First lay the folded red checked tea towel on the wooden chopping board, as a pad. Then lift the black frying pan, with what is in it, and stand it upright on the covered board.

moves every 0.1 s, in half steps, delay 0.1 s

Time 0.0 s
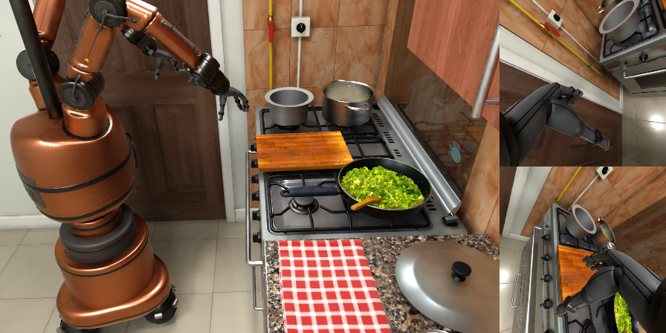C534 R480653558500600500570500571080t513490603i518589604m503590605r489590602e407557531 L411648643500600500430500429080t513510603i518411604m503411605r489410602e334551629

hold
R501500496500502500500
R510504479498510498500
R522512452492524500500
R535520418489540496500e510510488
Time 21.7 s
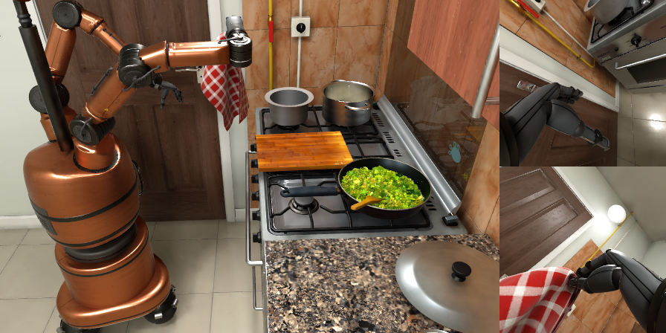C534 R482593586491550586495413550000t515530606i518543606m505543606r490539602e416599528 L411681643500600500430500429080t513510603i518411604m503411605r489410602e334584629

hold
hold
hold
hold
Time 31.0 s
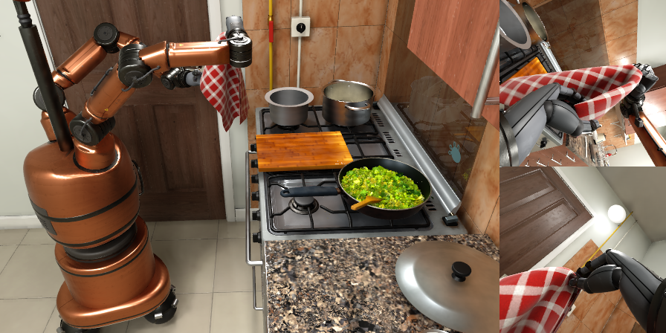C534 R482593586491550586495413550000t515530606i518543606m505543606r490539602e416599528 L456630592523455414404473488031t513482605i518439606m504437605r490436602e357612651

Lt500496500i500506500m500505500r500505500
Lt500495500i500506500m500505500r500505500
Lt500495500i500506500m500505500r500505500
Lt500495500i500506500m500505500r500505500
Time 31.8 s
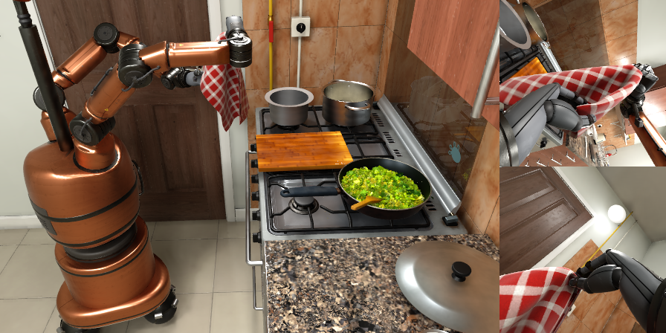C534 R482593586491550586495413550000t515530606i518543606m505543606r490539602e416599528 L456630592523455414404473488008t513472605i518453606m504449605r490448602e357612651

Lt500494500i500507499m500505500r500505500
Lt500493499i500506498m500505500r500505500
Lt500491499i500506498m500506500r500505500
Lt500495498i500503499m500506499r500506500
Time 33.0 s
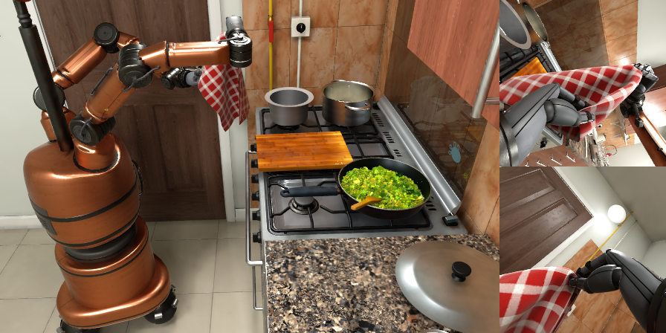C534 R482593586491550586495413550000t515530606i518543606m505543606r490539602e416599528 L456630592523455414404473488000t513469606i518457606m505457606r489459603e357612651

hold
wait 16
R504500501500502500500 L503492503507498496500
R511500502500506500500 L506486509515494495500
R517502502500508500500e505506493 L507480513523488493500
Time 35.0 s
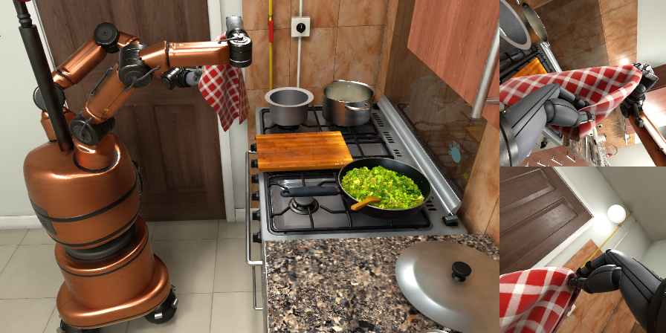C534 R482593586492550586495413550000t515530606i518543606m505543606r490539602e416599528 L456630592523456413404474487000t513469606i519457606m504457606r489459603e357612651

R521502502502510500500 L507476513529486492500
R525502501502510500500 L509474512533484491500
R523502503502510500500 L509474514533484491500
R524502505502510500500 L510474516533484491500
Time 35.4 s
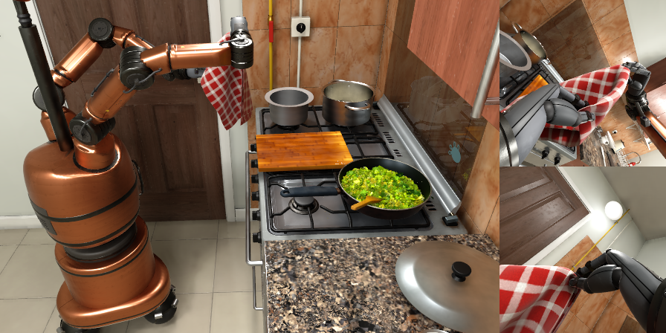C534 R487594586498549587499413549000t515530606i518543606m505543606r490539602e417600527 L458625595530472409405484474000t513469606i519457606m504457606r489459603e353606649

R523500503502512500500 L509474514531484491500
R523500503502512500500 L509472512533484491500
R523502503502510500500 L509474512533484491500
R525504503502510500500 L511474514533484491500
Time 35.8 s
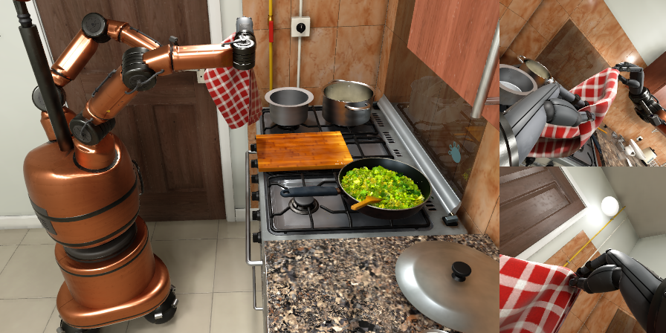C534 R492594587505548588502412548000t515530606i518543606m505543606r490539602e418601527 L461621598539492408408499461000t513469606i519457606m504457606r489459603e350600645

R525504503502510500500 L511474514531484491500
R523502503502512500500 L509474512531484491500
R521500503500512500500 L509474512533484491500
R521500503500510500500 L509474512533484491500
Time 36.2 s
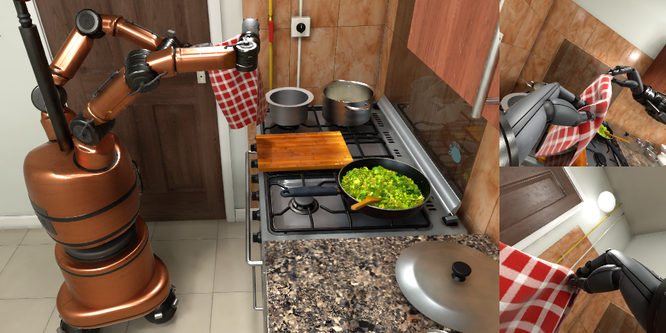C534 R498595588512547588506412546000t515530606i518543606m505543606r490539602e420602528 L464616601550510414414516452000t513469606i519457606m504457606r489459603e347595640

R525502503502510500500 L511474512533484491500
R527502502502510500500 L512478510533484491500
R528502504502512500500 L514480509533484491500
R530504508502514500500 L520482506533484491500i496523488
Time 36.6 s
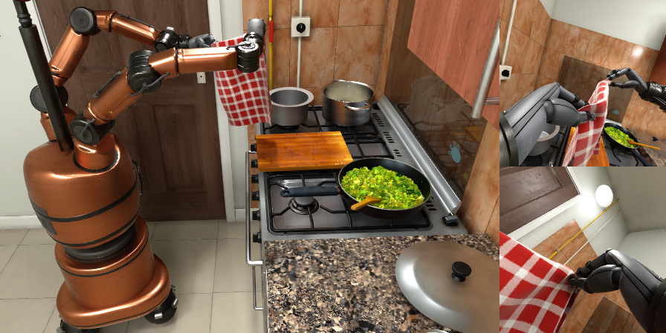C534 R504596589518546587509411545000t515530606i518543606m505543606r490539602e421604529 L466611604561526425421534448000t513469606i519457606m504457606r489459603e345591634

R533508509504516499500 L527486502531484491500
R537510510504516499500 L533490499531484491500
R541510509502516500500 L534492497533484491500
R541506511502516498500 L534494497533484491500
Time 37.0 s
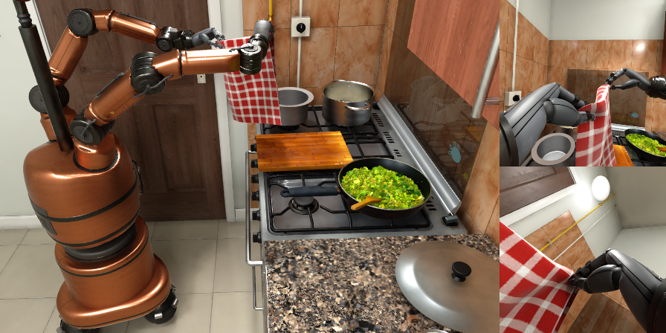C534 R511597590528544585513410542000t515530606i518543606m505543606r490539602e423606530 L472609606571538440430551450000t513469606i518457606m504457606r489460603e348591624

R539508512502518498500 L534494498533484491500
R539508512502518500500 L536494498533484491500
R539510512504516499500 L536494496533484491500
R541508511503516497500 L536494496533484491500
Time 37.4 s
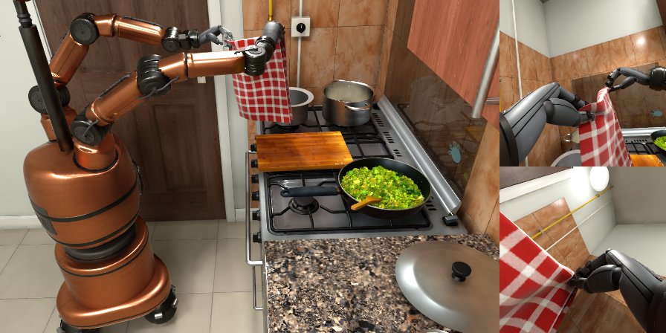C534 R520599593538543582518410539000t515530606i518543606m505543606r490539602e426609533 L480608606579545459440567457000t513469606i518457606m504457606r489460603e353594612

R541508511502518500500 L534494498531484491500
R539508512502518500500 L534494498531484491500
R539508512502516498500 L534494498533484491500
R541508511503516497500 L536494496532484489500
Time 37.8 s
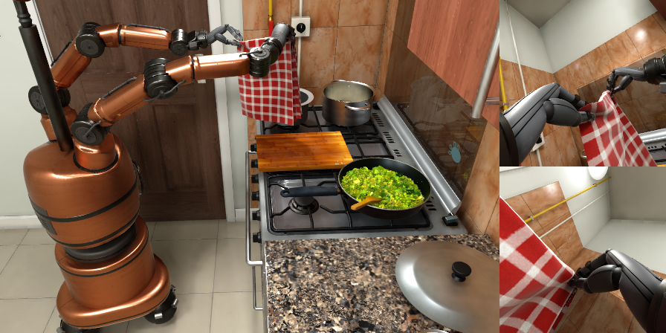C534 R530601595549541577521409535000t515530606i518543606m505543606r490539602e430613536 L488606606586547480449580468000t513469606i518457606m504457605r489460603e360601601

R541510511504518499500 L534494498532484489500
R539510512502518500500 L533494501533484491500
R537506510502516498500 L533494499531484491500
R533506509502514498500 L528496498525486492500
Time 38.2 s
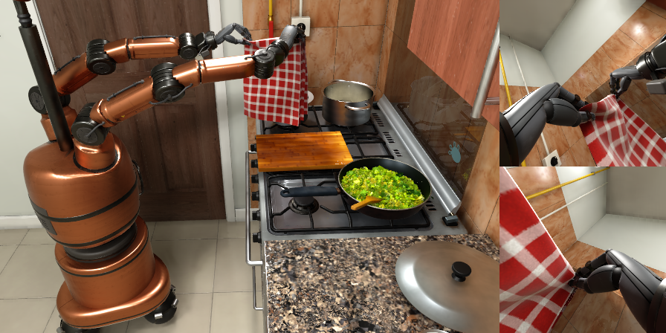C534 R539603597558539572525408530000t515530606i518543606m505543606r490539602e434618541 L496605606590543501458589484000t513469606i518457606m504457605r489460603e368614593

R526506508502510500500 L521498495519492494500
R513502505502506500500 L510498498511496495500
hold
hold
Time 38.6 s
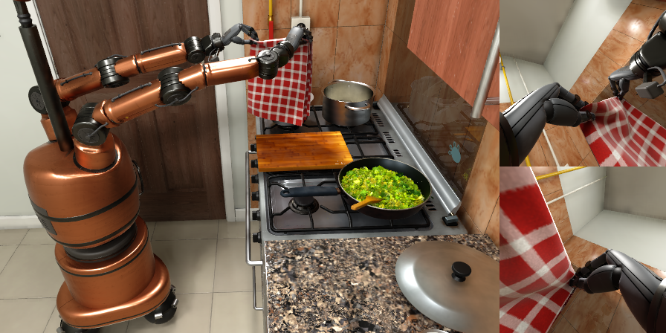C534 R545605599563537568526407527000t514530606i518543606m505543606r490539602e437622546 L501605606591538514462592494000t513469606i518457606m504457605r489460603e375627593

L498498498
hold
hold
hold
